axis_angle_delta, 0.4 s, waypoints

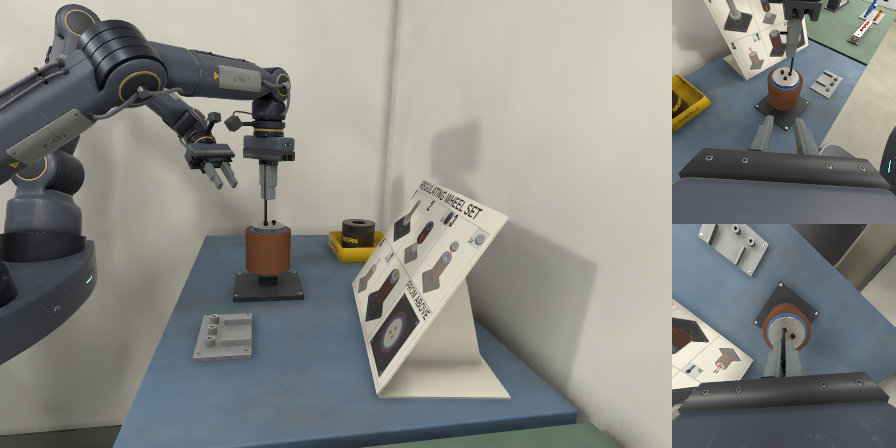R 544 70 222, 0 0 -100, -66 75 0, 4. L 446 222 223, 45 -65 -61, -82 -57 0, 30. Base. Camera 520 -819 363, 19 96 -23, 98 -19 4

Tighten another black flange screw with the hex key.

right position: -0.6 0.2 0.1; rotation: 0.00 0.00 1.00 52.5; gripper: 0.0
left position: 0.0 0.0 0.0; rotation: 0.67 0.54 0.51 0.2
